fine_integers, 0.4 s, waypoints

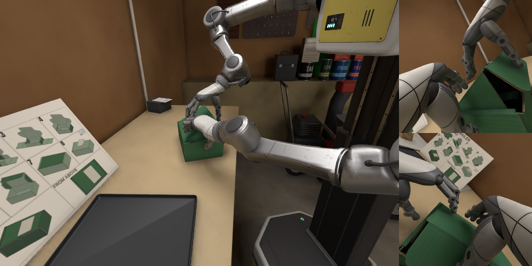R 505 -183 980, 12 0 -99, 99 2 12, 104, tips 9 -10 133, 25 112 135, 6 113 135, -11 113 132. L 542 -100 947, 20 -58 -79, -51 62 -59, 75, tips 11 -5 134, 25 -97 136, 6 -96 135, -11 -97 131. Camera 636 527 1263, -14 -89 -43, -98 17 -4
50451,-18346,97991,21421,21805,1331,10370,886,-962,13261,2473,11221,13492,645,11272,13525,-1129,11319,13178,54248,-10039,94686,-8967,28181,-10205,7513,1117,-529,13393,2469,-9680,13557,615,-9643,13521,-1149,-9679,13092

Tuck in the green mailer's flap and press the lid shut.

50512,-18350,97915,21411,21783,1377,10217,950,-626,13284,2469,11212,13438,644,11287,13524,-1128,11244,13173,57030,-9823,92993,-8945,28136,-10180,7547,1129,-506,13392,2465,-9701,13556,612,-9659,13523,-1146,-9695,13092
